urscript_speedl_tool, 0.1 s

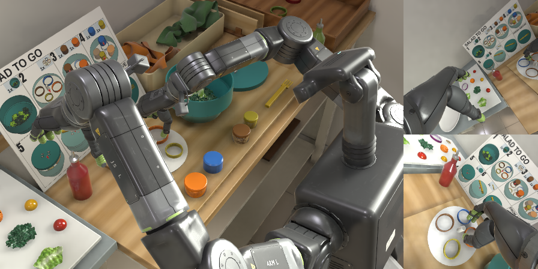R -104 879 867, 0 100 0, -99 0 11, 36, tips 15 21 124, 24 73 125, 7 73 125, -10 40 66, -21 39 60. L -207 629 585, 0 100 0, 80 0 -60, 96, tips 15 12 123, 21 -106 124, 4 -106 125, -13 -107 122, -28 -104 102. Base. Camera 962, 2 71 70, 100 -2 0

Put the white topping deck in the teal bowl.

speedl(in_tool([0.003, 0.004, 0.102, 0.00, 0.00, 0.00]), a=5) # right
rq_move(159) # right
set_thumb([0.000, 0.000, 0.000]) # right
set_index([0.000, 0.000, 0.000]) # right
set_middle([0.000, 0.000, 0.000]) # right
set_ring([0.000, 0.000, 0.000]) # right
set_little([0.000, 0.000, 0.000]) # right
speedl(in_tool([0.000, 0.000, 0.000, 0.00, 0.00, 0.00]), a=5) # left
rq_move(0) # left
set_thumb([0.000, 0.000, 0.000]) # left
set_index([0.000, 0.000, 0.000]) # left
set_middle([0.000, 0.000, 0.000]) # left
set_ring([0.000, 0.000, 0.000]) # left
set_little([0.000, 0.000, 0.000]) # left
set_base([0.000, 0.000, 0.00])
